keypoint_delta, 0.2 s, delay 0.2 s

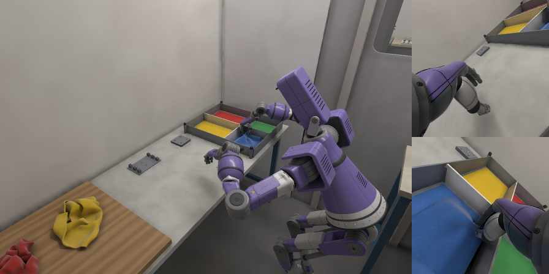R 263 923 1540, 9 100 -4, -89 10 45, 5, tips 16 40 122, 21 59 124, 4 61 124, -12 58 122. L 31 857 1101, -9 99 12, 60 15 -78, 59, tips 14 -10 124, 21 -84 125, 4 -84 125, -13 -85 121. Base. Camera 1760, -1 52 85, 100 2 0

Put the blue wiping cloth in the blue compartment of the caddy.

R506497496484503508493500504t500505499i500497499m500497500r500499500 L500500500503501497497499504t500499500i500501500m500501500r500500500 B500500500
